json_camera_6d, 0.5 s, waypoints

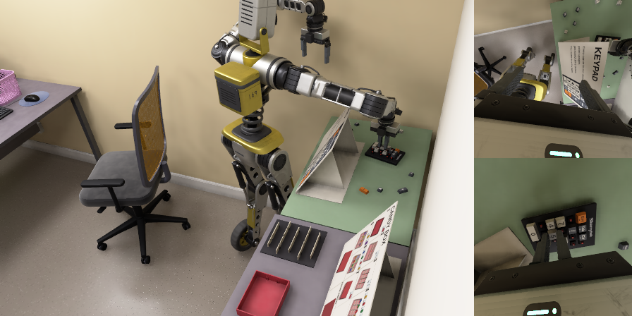R 644 -57 1833, 12 78 61, 77 31 -56, 15. L 330 -426 1750, 12 78 61, 66 39 -64, 110. Base. Camera 1197, -12 -78 -61
{"right": {"position": [0.644, -0.057, 1.833], "rotation": [0.627, -0.536, 0.565, 0.769, 0.312, -0.557], "gripper": 0.015}, "left": {"position": [0.330, -0.426, 1.750], "rotation": [0.739, -0.482, 0.470, 0.662, 0.393, -0.638], "gripper": 0.110}, "base": [0.000, 0.000, 0.000]}

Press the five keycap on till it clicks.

{"right": {"position": [0.644, -0.059, 1.831], "rotation": [0.627, -0.536, 0.565, 0.769, 0.312, -0.558], "gripper": 0.030}, "left": {"position": [0.330, -0.426, 1.750], "rotation": [0.739, -0.482, 0.470, 0.662, 0.393, -0.638], "gripper": 0.110}, "base": [0.000, 0.000, 0.000]}
